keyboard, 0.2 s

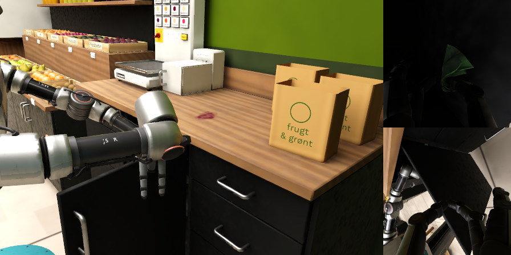R -109 377 754, -16 79 59, 20 61 -76, 0, tips 0 -7 144, 23 91 138, 0 7 146, -23 93 137. L -66 717 1331, 59 63 50, -48 77 -41, 0, tips 0 5 144, 23 -77 145, 0 -13 147, -23 -77 145. Base. Camera 1264, 1 34 94, 100 -2 0

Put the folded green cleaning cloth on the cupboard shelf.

L> a1 f5 s13 k3 j4 x1
